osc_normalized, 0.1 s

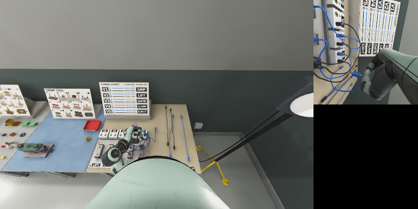R 435 97 214, 30 -74 -59, 93 36 2, 0, tips 23 49 130, 25 64 131, 8 55 76, -13 52 68. Base. Head 0 49. Camera 108 0 903, 66 0 -75, 0 -100 0

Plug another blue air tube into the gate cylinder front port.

[-0.079, 0.020, -0.077, -0.055, -0.021, 0.037, 1.00, 0.000, 0.000, 0.000, 0.000, 0.000, 0.000, 0.000, 0.000, 0.000, 0.000, 0.000, 0.000, 0.000, 0.000, 0.000, 0.000, 0.000]
